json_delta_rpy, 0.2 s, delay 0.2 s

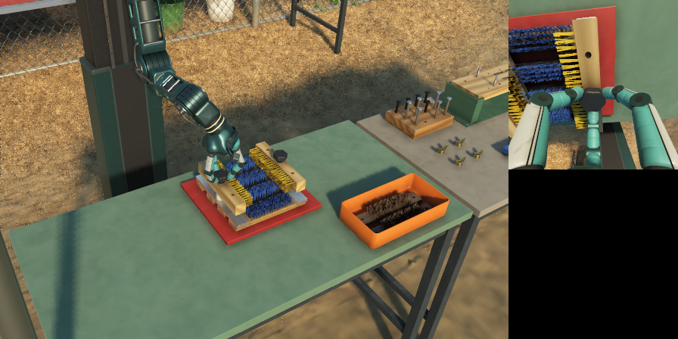R 453 23 126, -1 0 -100, -63 -78 1, 33, tips 0 -26 152, 21 12 152, -22 13 152. Base. Camera 1438 -613 1044, -63 48 -61, 58 81 4

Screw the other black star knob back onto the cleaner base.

{"arm": {"rotation": {"roll": 0.0, "pitch": 0.0, "yaw": 3.4}, "grip": 0.24, "thumb": {"thumb_x": 0.0, "thumb_y": -2.4, "thumb_z": 0.4}, "index": {"index_x": 3.0, "index_y": 1.5, "index_z": 1.0}, "middle": {"middle_x": -3.5, "middle_y": 1.5, "middle_z": 1.0}}}
